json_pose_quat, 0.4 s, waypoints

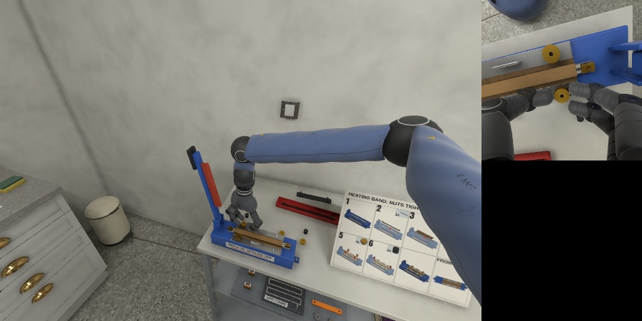R 714 92 84, 0 0 -100, 46 89 0, 22, tips 0 -24 159, 15 20 161, -15 21 160. Camera 147 11 765, 83 14 -54, 16 -99 0
{"arm": {"position": [0.714, 0.092, 0.084], "rotation": [0.001, 0.238, 0.971, 0.000], "gripper": 0.022, "thumb": [0.000, -0.024, 0.159], "index": [0.015, 0.020, 0.161], "middle": [-0.015, 0.021, 0.160]}}

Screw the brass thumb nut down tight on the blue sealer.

{"arm": {"rotation": [0.000, -0.149, 0.989, 0.000], "gripper": 0.025, "thumb": [0.000, -0.025, 0.158], "index": [0.015, 0.024, 0.161], "middle": [-0.015, 0.023, 0.160]}}
